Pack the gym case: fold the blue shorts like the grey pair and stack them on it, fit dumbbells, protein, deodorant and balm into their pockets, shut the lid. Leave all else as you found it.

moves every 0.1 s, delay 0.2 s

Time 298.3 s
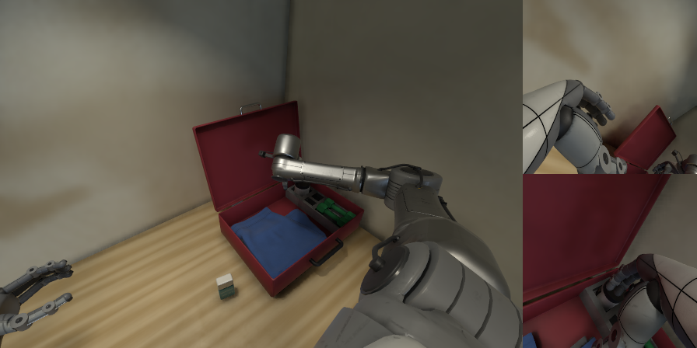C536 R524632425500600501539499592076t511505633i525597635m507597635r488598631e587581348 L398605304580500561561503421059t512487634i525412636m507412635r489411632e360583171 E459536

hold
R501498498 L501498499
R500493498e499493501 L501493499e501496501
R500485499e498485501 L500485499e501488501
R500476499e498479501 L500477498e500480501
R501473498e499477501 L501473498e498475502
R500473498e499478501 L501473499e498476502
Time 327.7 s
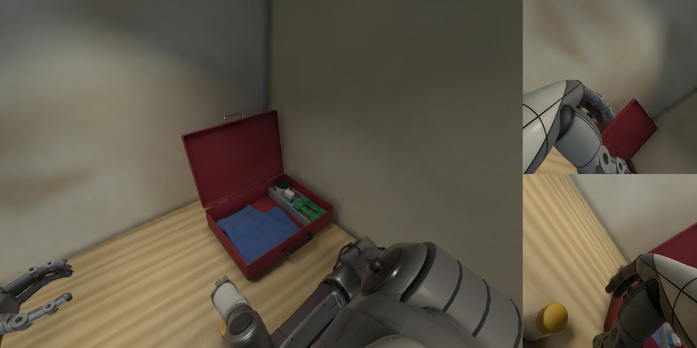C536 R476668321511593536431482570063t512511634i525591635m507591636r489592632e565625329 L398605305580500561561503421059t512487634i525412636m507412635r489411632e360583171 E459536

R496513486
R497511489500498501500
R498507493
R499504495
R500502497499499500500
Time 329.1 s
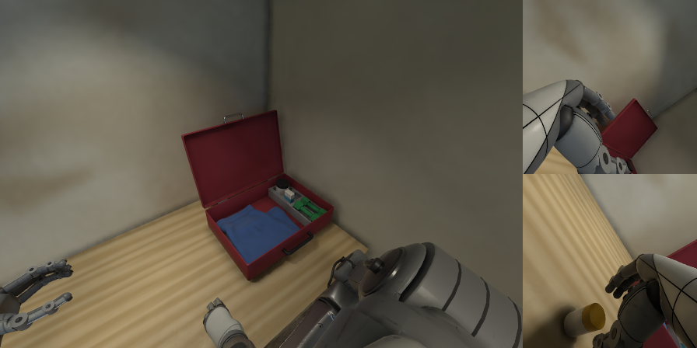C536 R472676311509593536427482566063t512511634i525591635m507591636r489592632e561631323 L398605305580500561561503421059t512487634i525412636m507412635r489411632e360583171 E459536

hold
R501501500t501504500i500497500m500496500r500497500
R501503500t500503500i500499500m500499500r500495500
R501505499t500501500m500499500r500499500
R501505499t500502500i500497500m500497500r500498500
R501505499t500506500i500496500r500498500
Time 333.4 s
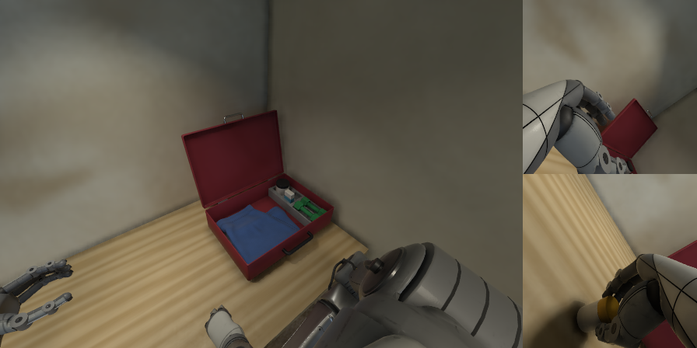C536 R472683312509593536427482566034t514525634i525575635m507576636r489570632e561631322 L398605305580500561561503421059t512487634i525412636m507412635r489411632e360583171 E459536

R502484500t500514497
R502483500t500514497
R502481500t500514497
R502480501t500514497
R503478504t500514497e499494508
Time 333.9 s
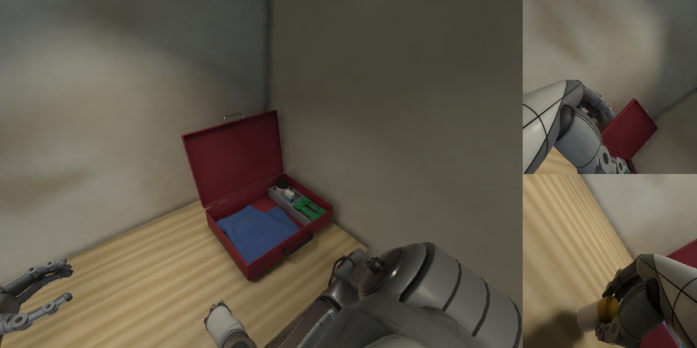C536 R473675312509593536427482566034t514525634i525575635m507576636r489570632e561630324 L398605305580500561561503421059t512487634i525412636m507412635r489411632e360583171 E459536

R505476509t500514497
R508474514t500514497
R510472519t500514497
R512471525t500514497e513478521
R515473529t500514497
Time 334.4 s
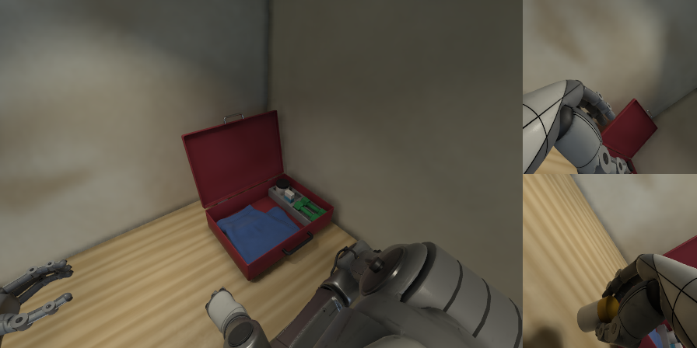C536 R475663317509593536427482566034t514525634i525575635m507576636r489570632e563627328 L398605305580500561561503421059t512487634i525412636m507412635r489411632e360584171 E459536

R517477532t500514497
R518484533t500514497e526466519
R519489533t500513497
R518492532t500513497
R517493531t500514497e524465511
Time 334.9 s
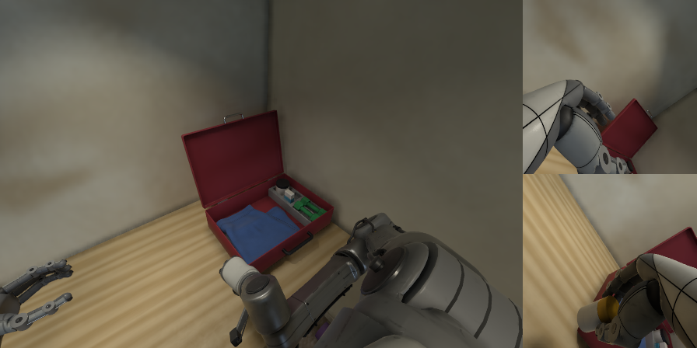C536 R483652333509593536427482566034t514525634i525575635m507576636r489570632e574612338 L398605305580500561561503421059t512487634i525412636m507412635r489411632e360583171 E459536

R517495532501501500500t500514497
R517496534t500514497
R517496535t500514497
R518496535500501501500t500514497e519462504
R519497535t500513497
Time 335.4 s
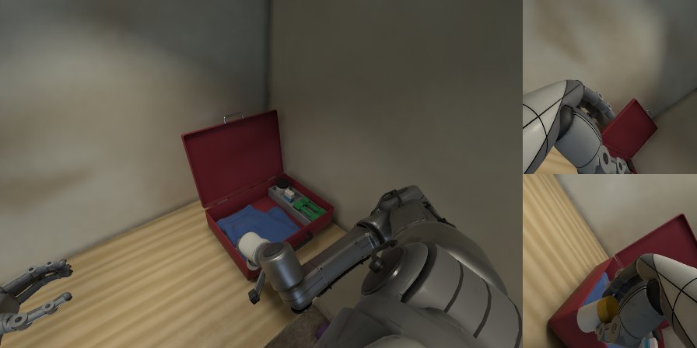C536 R492649351510593536427482566034t514525634i525575635m507576636r489570632e587593343 L398604305580500561561503421059t512487634i525412636m507412635r489411632e360583171 E459536

R519497536t500513497
R519496536t500514497
R519495536501501500500t500514497
R519497536t500514497
R518498536t500513497e507476500
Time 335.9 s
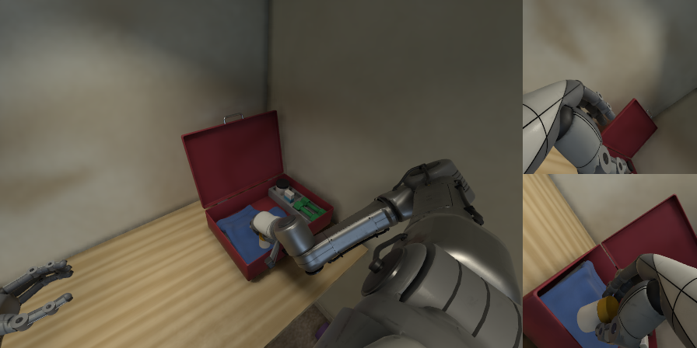C536 R501648371510593536428482567034t514525634i525575635m507576636r489570632e596575344 L398605305580500561561503421059t512487634i525412636m507412635r489411632e360584171 E459536

R518498537t500513497
R518497537500501500500t500514497
R518498536t500514497
R518498535t500514497
R519498535t500513497
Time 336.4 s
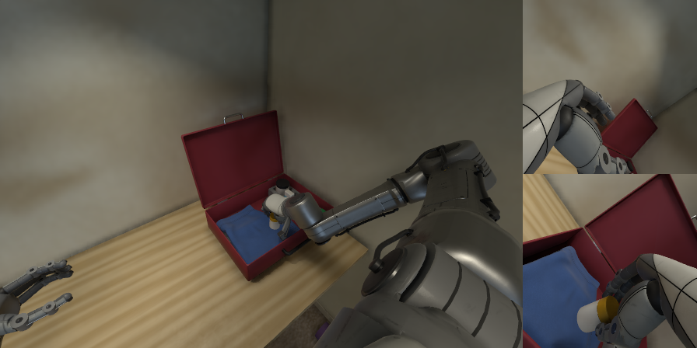C536 R511648391511593535429482568034t514525634i525575635m507576636r489570632e600563343 L398605305579500561561503421059t512487634i525412636m507412635r489411632e360584171 E459536

R519498536t500513497
R519498537t500513497
R519499538t500514497
R519499540501501501500t500514497e494501505
R519500540t500513497
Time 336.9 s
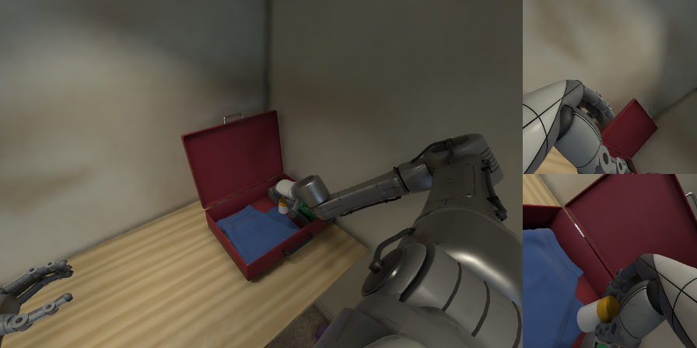C536 R520648412511593535429482568034t514525634i525575635m507576636r489570632e601559343 L398605305579500561561503421059t512487634i525412636m507412635r489411632e360584171 E459536

R519500540t500513497
R519501538t500513497
R519500536t500514497
R519501534500501500500t500513497
R517503533t500513497
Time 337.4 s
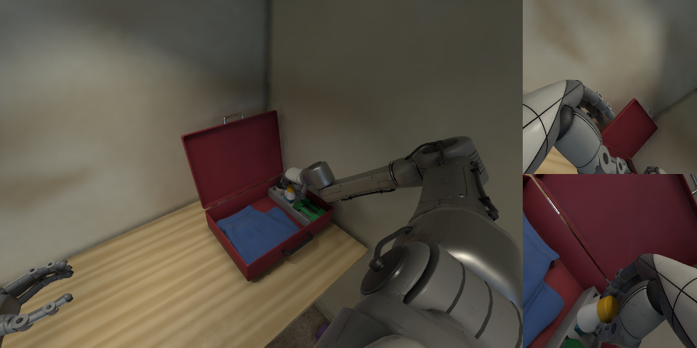C536 R531649434510593535430482569034t514525634i525575635m507576636r489570632e598562345 L398605304579500561561503421059t512487634i525412636m507412635r489411632e360584171 E459536

R514504531501501499500t500513497
R512505527t500513497
R510505523t500513497
R508508519t500513497
R506511517t500513497
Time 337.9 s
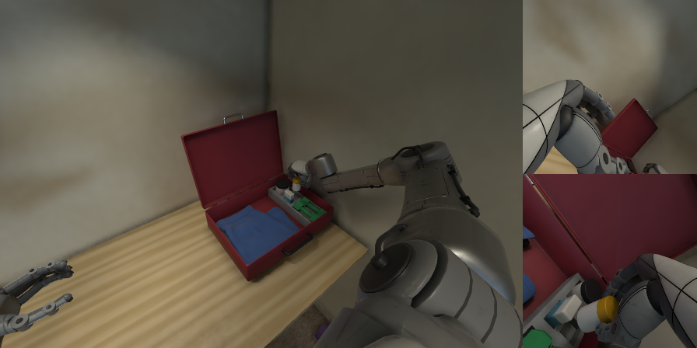C536 R539652451511593535430482569034t514525634i525575635m507576636r489570632e591567349 L398605304579500561561503421059t512487634i525412636m507412635r489411632e360584171 E459536

R504517513t500513497
R503519508t500513497
R501518503t500513497
R501516500t500513497
R501514498t500513497
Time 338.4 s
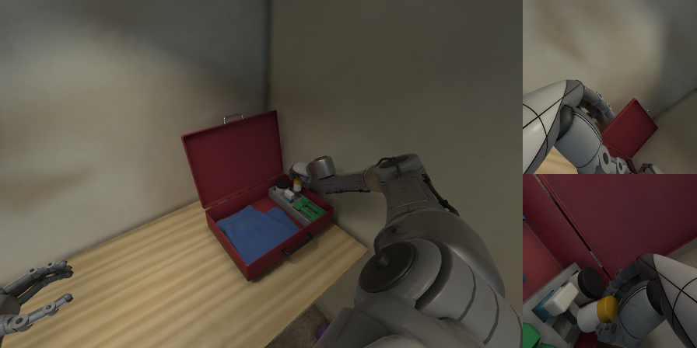C536 R541661459511593535430482569034t514525634i525575635m507576636r489570632e582576352 L398605304579500561561503421059t512487634i525412636m507412635r489411632e360584170 E459536

R501510498t500513497
R500508498t500513497
R500506499t500513497
R499504498t500513497
R499501498t500513497
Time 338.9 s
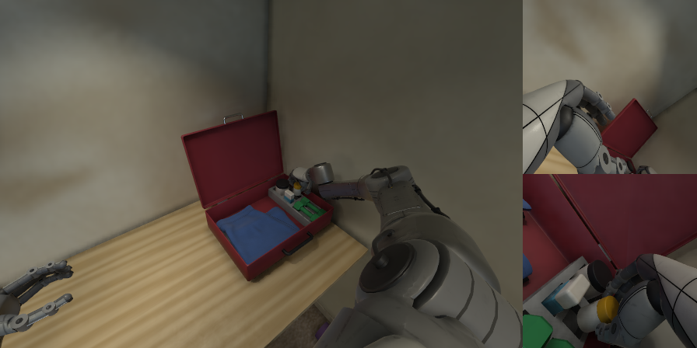C536 R542668459511593535430482570034t514525634i525575635m507575636r489570632e579584351 L398605304579500561561503421059t512487634i525412636m507412635r489411632e360584170 E459536

Rt500513497
R500498498t500513497
Rt499513497
Rt499513497
Rt499513497
Rt499513497
R499497497t499513497
Rt499513497
Rt499513497
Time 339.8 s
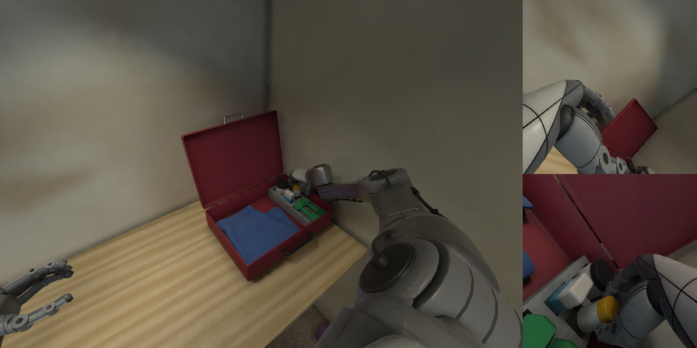C536 R542669459511593535430482570034t514525634i525575635m507575636r489570632e578586351 L398605304580500561561503421059t512487634i525412636m507412635r489411632e360584170 E459536

R500498498t499513497
Rt499513497
Rt499513497
R500499498t499513497
R499500498499500500500t499513497
R499500497t499513497
R499499497499500501500t499513497
R500500498t499513497
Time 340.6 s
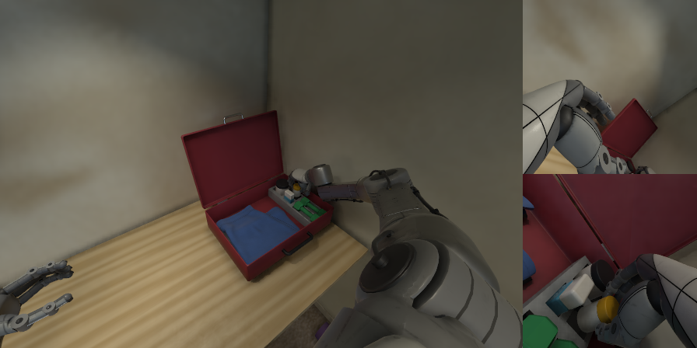C536 R541669459511593535430482570034t514525634i525575635m507575636r489570632e578585351 L398605304580500561561503421059t512487634i525412636m507412635r489411632e360584171 E459536

R500500498500500500500t499513497
R499501498t499513497
R499501498t499513497
R499500498t499513497
R500500497t499513497
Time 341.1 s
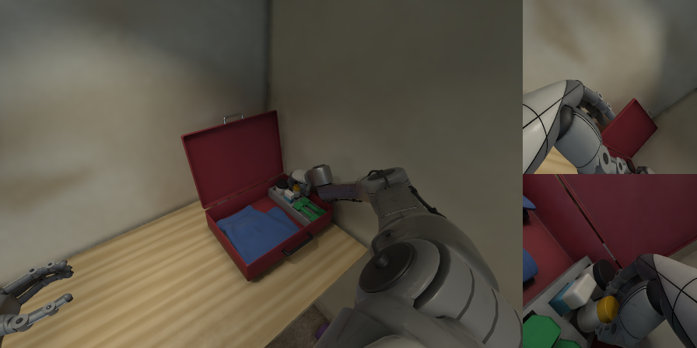C536 R541670459511593534431483570034t514525634i525575635m507575636r489570632e577586352 L398605304580500561561503421059t512487634i525412636m507412635r489411632e360584170 E459536

R500500497t499513497
R500500498t499513497
R500500498t499513497
R500500498t499513497
R500501499t499513497
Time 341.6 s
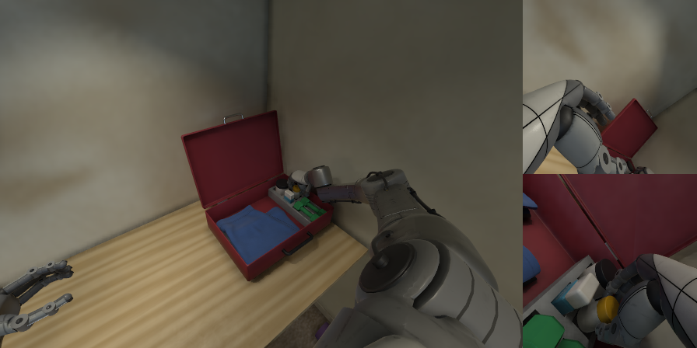C536 R541671458511593534430483570034t514525634i525575635m507575636r489570632e577587351 L398605304580500561561503421059t512487634i525412636m507412635r489411632e360584171 E459536

R500501499t499513497
R500501498t499513497
R500501497t499513497
R500501498t499513497
R499502498t499513497
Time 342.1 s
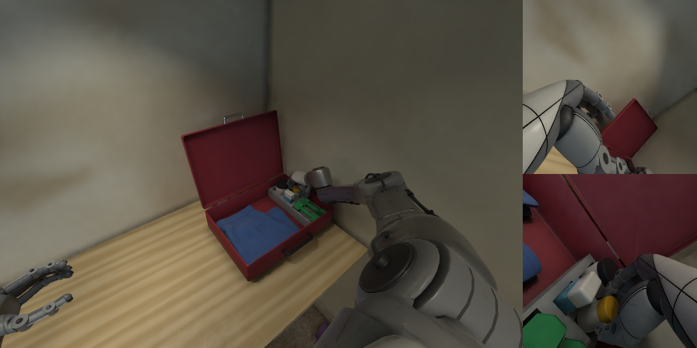C536 R541673459511593534430483570034t514525634i525575635m507575636r489570632e576588351 L398605304580500561561503421059t512487634i525412636m507412635r489411632e360584170 E459536

R499502498t499513497
R500501498t499513497
R501500498t499513497
R501501498t499513497
R501501498t499513497
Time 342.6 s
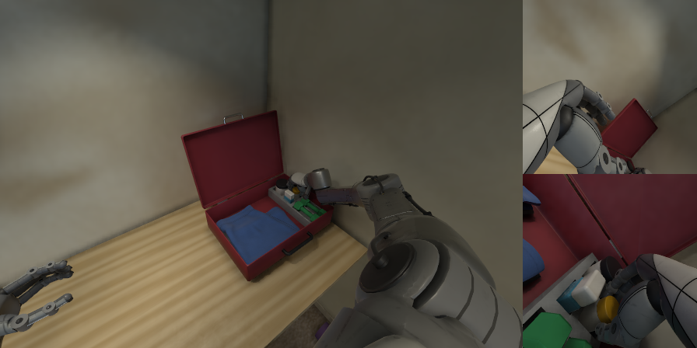C536 R541674458511593534431483570034t514525634i525575635m507575636r489570632e575590351 L398605304580500561561503421059t512487634i525412636m507412635r489411632e360584170 E459536

R500501498t499513497
R500501498t499513497
R499501498t499513497
Rt499513497
R500499498t499513497
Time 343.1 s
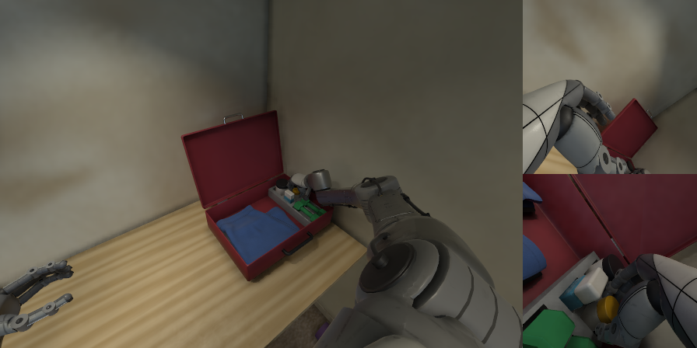C536 R541676459511593534430483570034t514525634i525575635m507575636r489570632e574591351 L398605304580500561561503421059t512487634i525412636m507412635r489411632e360584170 E459536

Rt499513497
Rt499513497
Rt499513497
Rt499513497
Rt499508498i500496499m500497499
Rt500501500i500499500m500499500
Rt500499500i500501500m500501500r500501500
hold
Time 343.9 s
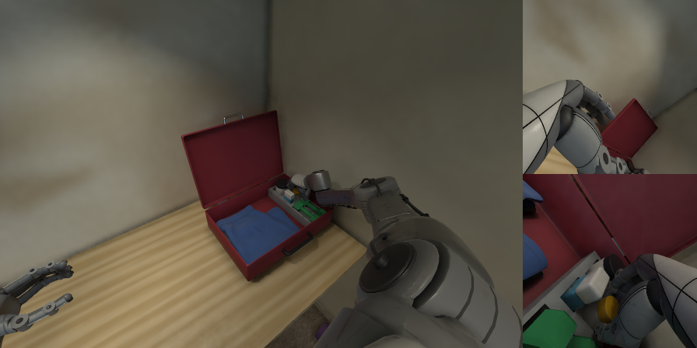C536 R541676459511593534430483570034t514525634i525575635m507576636r489570632e573592351 L398605304580500561561503421059t512487634i525412636m507412635r489411632e360584171 E459536

Rt500499500i500501500m500501500r500502500
Rt500499500i500501500m500501500r500502500
Rt500498500i500502500m500502500r500503500
Rr500502500
Rt500499500m500502500r500502500
Rr500503500
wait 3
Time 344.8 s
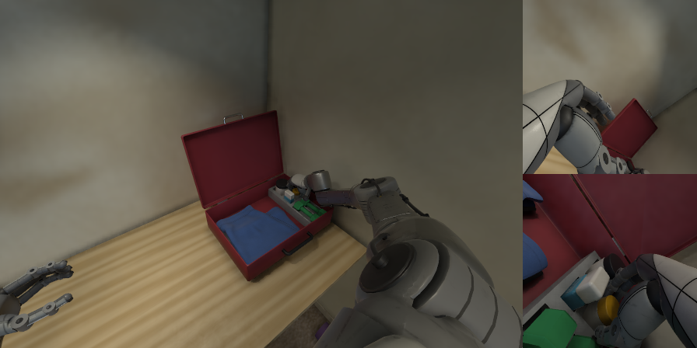C536 R541676459511593534431483570041t514522634i525579635m507579636r489575632e573592351 L398605304580500561561503421059t512487634i525412636m507412635r489411632e360584171 E459536

R500496498m500501499
R500493498
R500490498
R499488498t500501500r500504500
R500486498m500499500
R501485498
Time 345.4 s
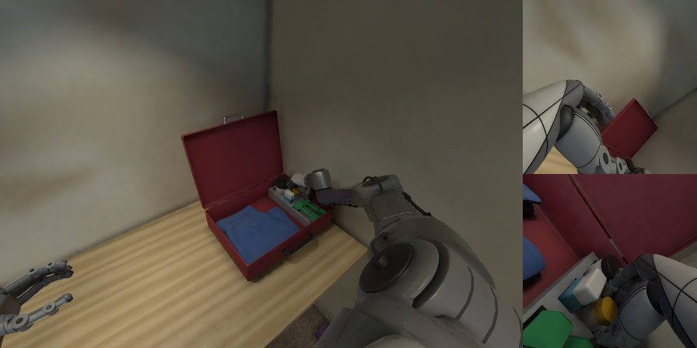C536 R541674458511593534431483570042t514522634i525579635m507580635r489576632e575590351 L398605304580500561561503421059t512487634i525412636m507412635r489411632e360584170 E459536

R500484498
R499485498
hold
hold
hold
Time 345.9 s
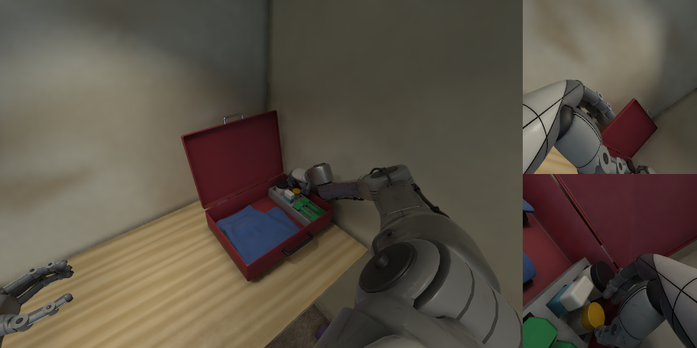C536 R541667458511593534431483570040t514522634i525579635m507579635r489580632e579583352 L398605304580500561561503421059t512487634i525412636m507412635r489411632e360584171 E459536

R500497498t500501500i500499500r500498500
R500495498t501504500i500495500m500496500r500495500
R500492498t501505500r500494500
R500489498501500501500m500496500
R500487497m499500500
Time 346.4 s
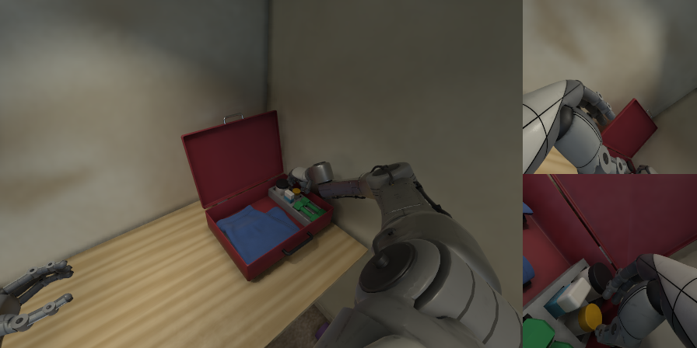C536 R541666458511593534430483570036t514525634i525576635m507577635r489577632e579582352 L398605304580500561561503421059t512487634i525412636m507412635r489411632e360584170 E459536

R499485496502500501500t500506499i499496499m500499500
R499482495502501501500t500499500i499500500m500501500
R499481494502501502500t500504500i500497500m500498500
R496478492503500504500t500498501i501502501
R495477490504500506500
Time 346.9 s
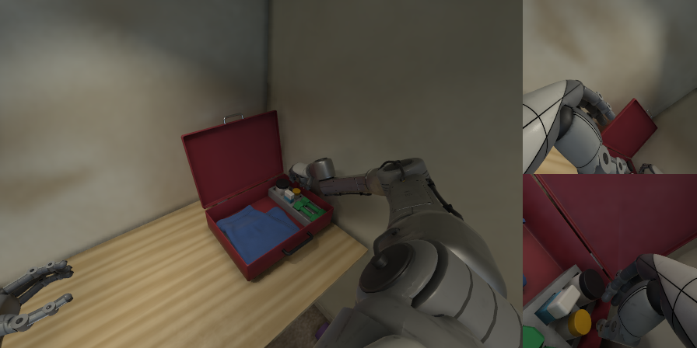C536 R540659457509593536432480570028t515529634i524572635m507575635r489574632e584578351 L398605304580500561561503421059t512487634i525412636m507412635r489411632e360584170 E459536

R493475486504500508500i500502500
R491474483505500509500
R489473482506501509500t500499500
R486472482506501510500
R485469485505500509500
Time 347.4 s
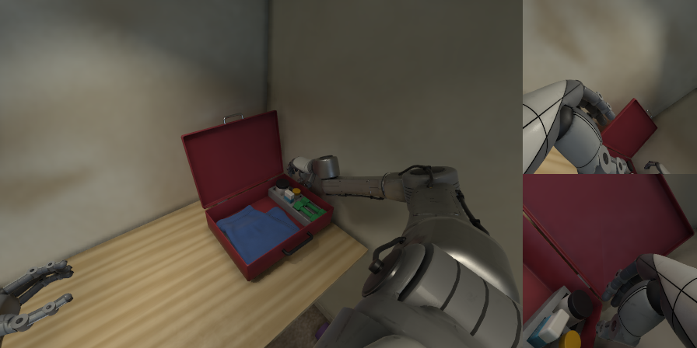C536 R536646451498590543435466568029t515528634i525573635m506574635r489574632e595578344 L398605304580500561561503420059t512487634i525412636m507412635r489411632e360584171 E459536

R484469487504500508500
R483469489504500508500
R482469490504499507500
R481468492504499507500
R480467492503500507500e501497502
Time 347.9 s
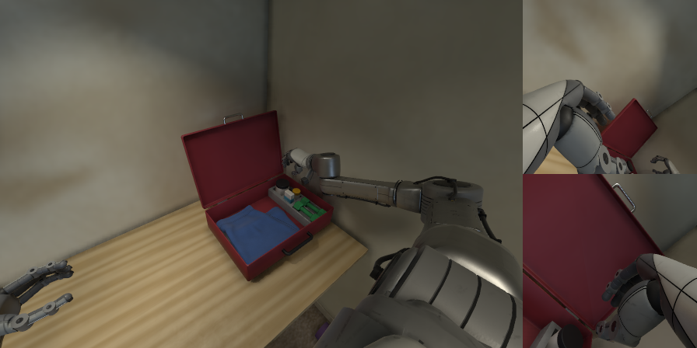C536 R527630445485585551442451565030t515528634i525574635m506574635r489574632e602582336 L398605305580500561561503421059t512487634i525412636m507412635r489411632e360584171 E459536

R480467492503500507500
R481467494504499507500
R481468495504499507500
R480470495503500507500
R480470496503500506500
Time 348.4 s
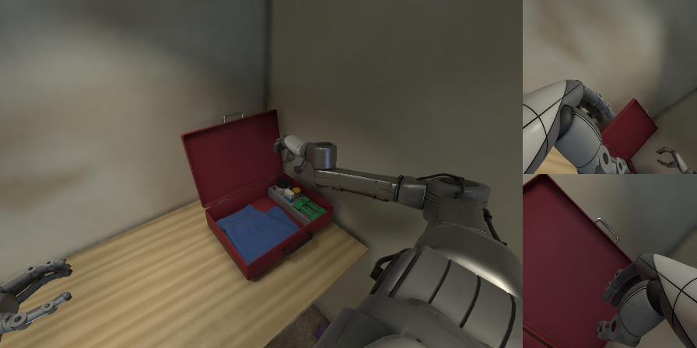C536 R516611442474579556448440561030t515528634i525574635m506574635r489574632e603580336 L398604305579500561561503421059t512487634i525412636m507412635r489411632e360583171 E459536

R480470497503500506500
R480471498503499506500e490498509
R479472500502499505500
R478472504499499502500
R478472507496499499500
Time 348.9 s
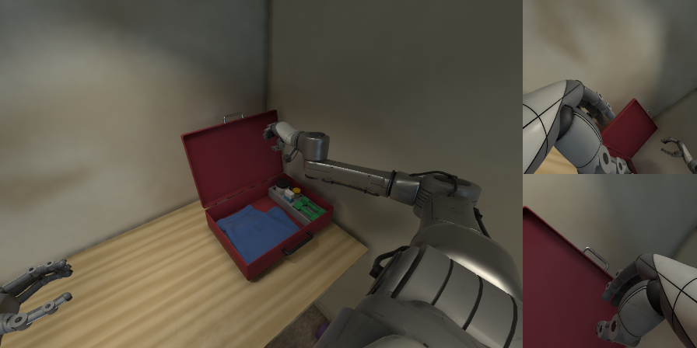C536 R505596442466573559455432558030t515528634i525574635m506574635r489574632e600581338 L398605305580500561561503421059t512487634i525412636m507412635r489411632e360583171 E459536

R477470510496499498500
R476470513496499498500
R474470516495499498500
R474470518495499498500
R473471520495499498500
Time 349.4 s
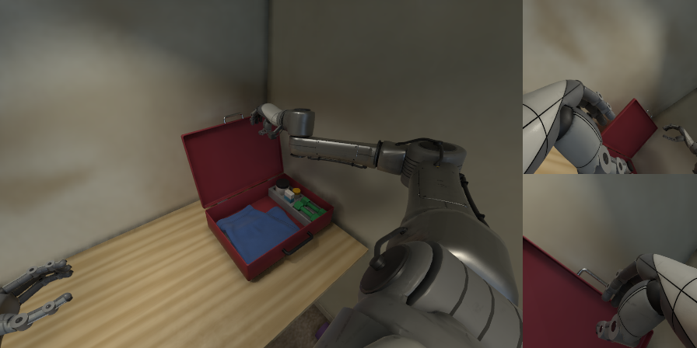C536 R492582448466577554453437562030t515528634i525574635m506574635r489574632e592565349 L398605304579500561561503421059t512487634i525412636m507412635r489411632e360583171 E459536

R472473521495499498500
R473476521496499498500
R475480520496499498500
R478484519496499498500
R481489517496499498500
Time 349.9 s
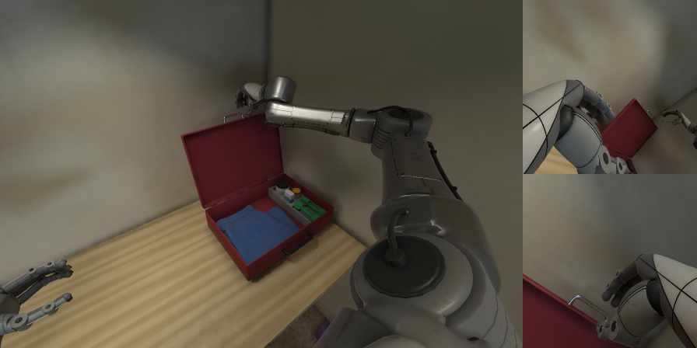C536 R478570459467583545450444566030t515528634i525574635m506574635r489574632e575550359 L398605304579500561561503421059t512487634i525412636m507412635r489411632e360583171 E459536

R485494514497500498500
R488499511497500498500
R491507509498500498500
R493512508498500498500
R494515507498500498500
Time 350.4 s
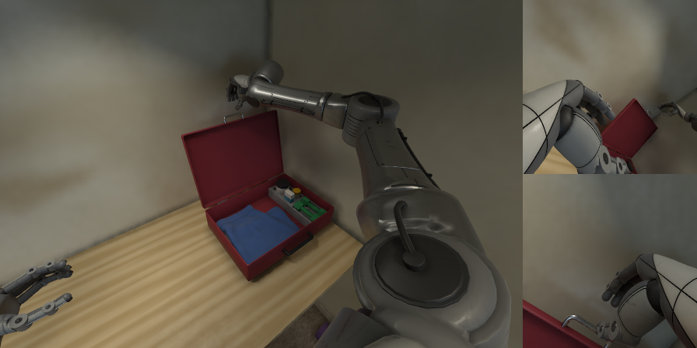C536 R469567468469587538447451569030t515528634i525574635m506574635r489574632e559545364 L398605304579500561561503421059t512487634i525412636m507412635r489411632e360583170 E459536

R496514505
R498513503499501499500
R499511502499501499500
R498506500
R499503500500500499500
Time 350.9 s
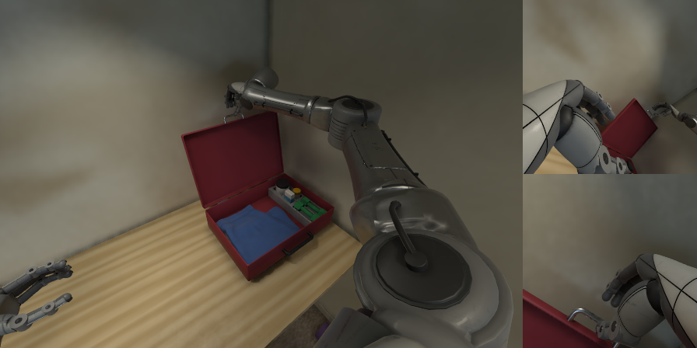C536 R467575471472589535446455571030t515528634i525574635m506574635r489574632e551547366 L398605304579500561561503421059t512487634i525412636m507412635r489411632e360583170 E459536

hold
hold
hold
R501499498t500503500i500497500m500497500r500497500
R500501498t500504499i500498500m500499500
R500503499t501509498i500496499m500499500
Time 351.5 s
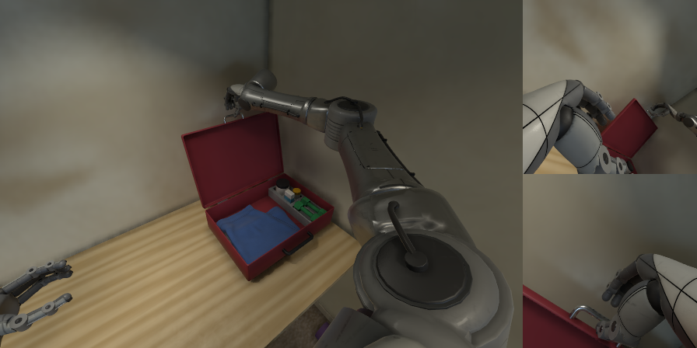C536 R467577472473590535446456571030t515528634i525574635m506574635r489574632e549548366 L398605304580500561561503421059t512487634i525412636m507412635r489411632e360583170 E459536

R499504499t500501500i500499500m500499500
R498504500t500503500i500498500m500499500
R499503500t499497501i500501500
R499503500501500500500
R499504500i500501500
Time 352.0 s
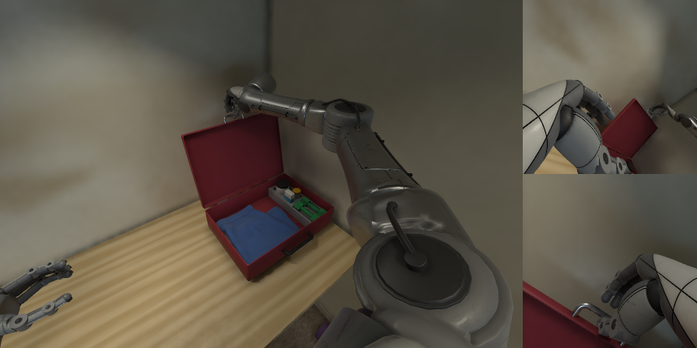C536 R466579473473590535446456571021t516533634i525570635m506571635r489571632e548549367 L398605304580500561561503421059t512487634i525412636m507412635r489411632e360583170 E459536

R499504500
R499504500
R499503500
R499502499
R500500498
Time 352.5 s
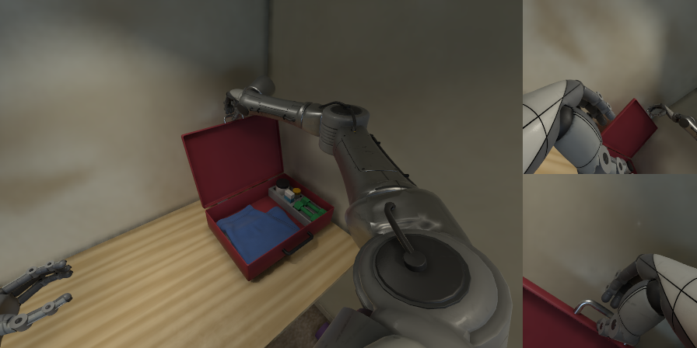C536 R465582474473590535445455571024t515531634i525571635m506571635r489571632e546551367 L398605304580500561561503421059t512487634i525412636m507412635r489411632e360583170 E459536

Rt500499500
hold
hold
Rt500498500
hold
R502500498
Rt500497501
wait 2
Rt500500501i500497500m500497500r500496500
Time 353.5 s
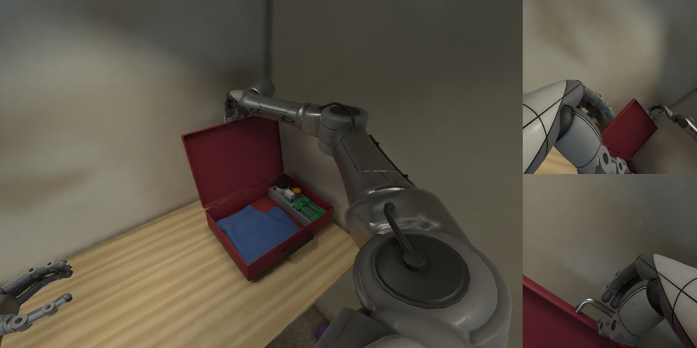C536 R465583474473589536446455571023t516532634i525571635m506571635r489571632e545552367 L398605304580500561561503421059t512487634i525412636m507412635r489411632e360583170 E459536

Rt500503500i500496500m500496500r500494500
Ri500496500m500496500r500494500
Rt501504500i500496500m500496500r500494500
Ri500496500m500496500r500494500
R500498497t500503500i500496500m500496500r500494500
Rt501504500i500495500m500496500r500494499
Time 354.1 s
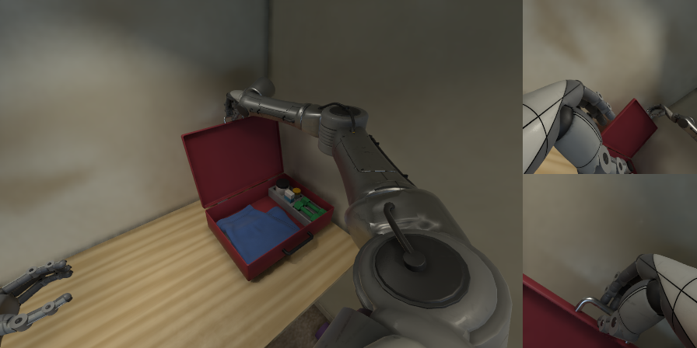C536 R465583474473590535445455571014t516536634i525566635m506566635r489563632e545552367 L398605304580500561561503421059t512487634i525412636m507412635r489411632e360583170 E459536

Ri500495500m500496500r500499499
Rt500499500i500495500m500496500
Ri500495500m500496500
Ri500500499m500495500
Ri500501500m500495500
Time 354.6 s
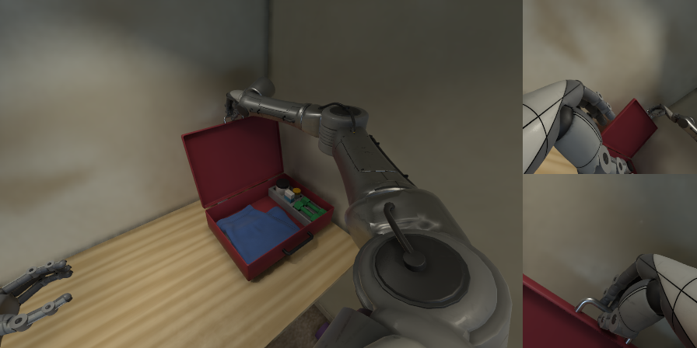C536 R465583474473589535445455571006t516538634i525560636m506560635r489561632e546552367 L398605304580500561561503421059t512487634i525412636m507412635r489411632e360583170 E459536

Rt501507498i499496498m500499499
Rt501513496i499492498m500498498r500499500
Rt502518494i498489496m500497497r500498499
Rt501516495i498491497
Rt501515495m500496498r500498499
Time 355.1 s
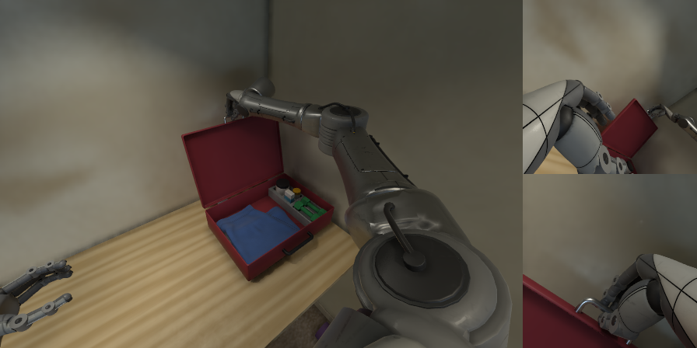C536 R465583474473590535445455571002t517539634i525557635m506558635r489560631e546552367 L398605304580500561561503421059t512487634i525412636m507412635r489411632e360583170 E459536

Rt501515495
Rt501515495
Rt501515495
Rt501515495
Rt501514495
Rt500514495
R501496497t500515495
Rt500515495e495496501
Rt500515495
Rt500515495
R500496497t500515495
Rt500515495m499497499
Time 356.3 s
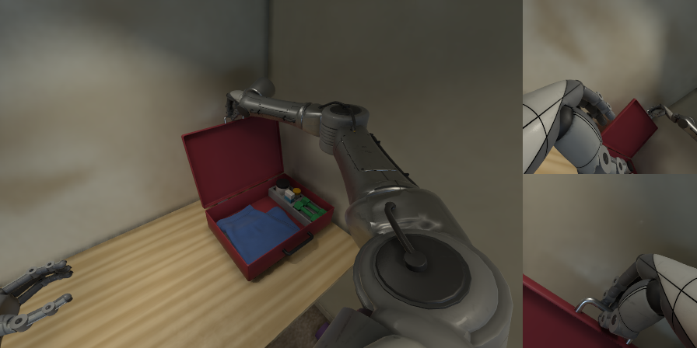C536 R465583474473590535445455571001t517540634i524557635m507558635r489560631e546551367 L398605304580500561561503421059t512487634i525412636m507412635r489411632e360583170 E459536

R501495495t500515495
R502495494t500515495
R504494492t500516494
R505494490501500501500t500516494
R507493488t500516495
R509492486501500501500t500516495
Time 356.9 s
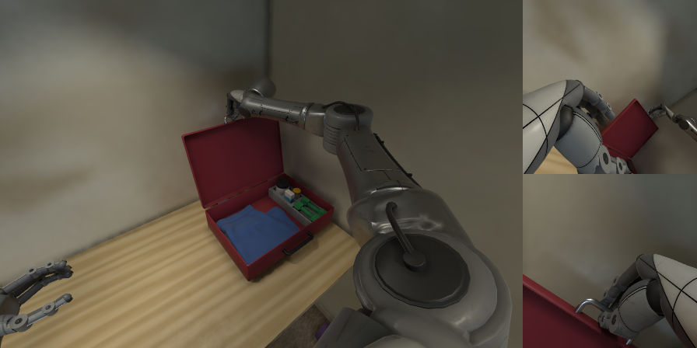C536 R466583472473589536446455571002t517539634i524557635m506557635r489560631e548551366 L398605304580500561561503421059t512487634i525412636m507412635r489411632e360583170 E459536

R511492484502500502500t500516495
R512493482t500517494m500498499
R514491479502499502500t500517494
R515491478502499502500t500517494
R515492478502500502500t500517494
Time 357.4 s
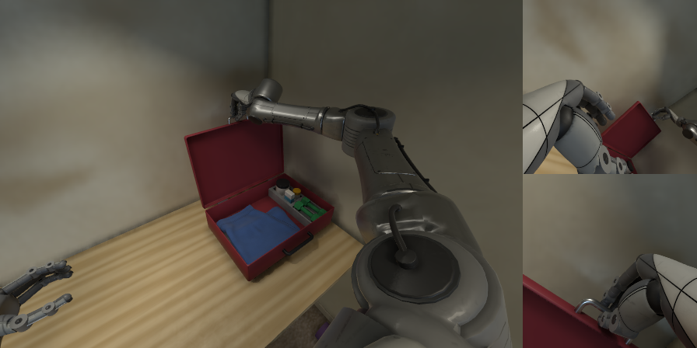C536 R471581466471588538447452570002t517539634i524556635m506557635r489559631e559552364 L398605304580500561561503421059t512487634i525412636m507412635r489411632e360583170 E459536

R515492478502500502500t499517494
R515493478502500502500t499517494
R515493478502500502500t499517494
R514493478502499502500t499517494
R514494479502499502500t499517494
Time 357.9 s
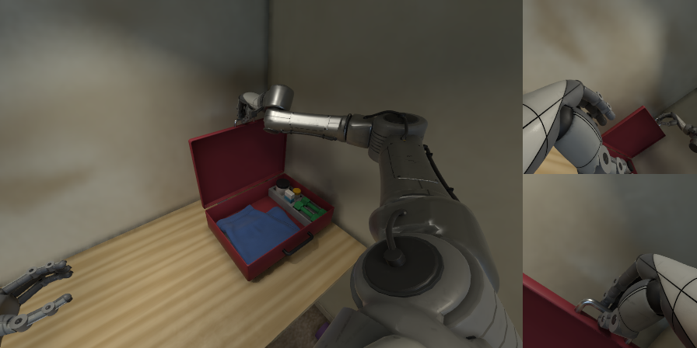C536 R479579456468585542449447568002t516538634i524556635m506557635r489559631e574553359 L398605304580500561561503421059t512487634i525412636m507412635r489411632e360583170 E459536

R514495479502500502500t499518493m500499499
R515496478502500502500t499518493i499493497
R515496478502500501500t499518493
R515497478502500501500t499518493e517498489
R515497478502499502500t499519494i499494498
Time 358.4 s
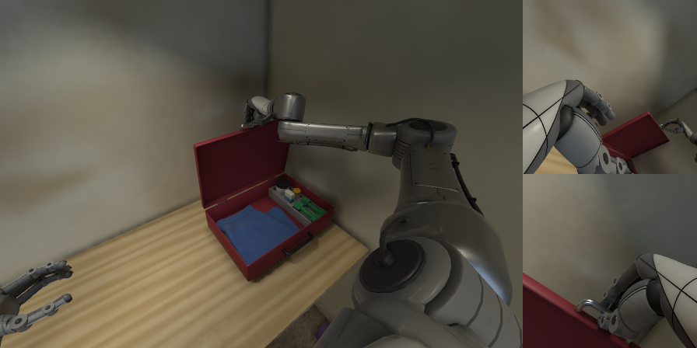C536 R486580446465582545450443565003t516537634i524556635m506557635r489559630e586555353 L398605304580500561561503421059t512487634i525412636m507412635r489411632e360583169 E459536

R516498477502499502500t499519494
R516500477502500502500t499519493
R516501477502500501500t499519493m501500500
R515501477502500501500t499519493
R515502478502499502500t499519493
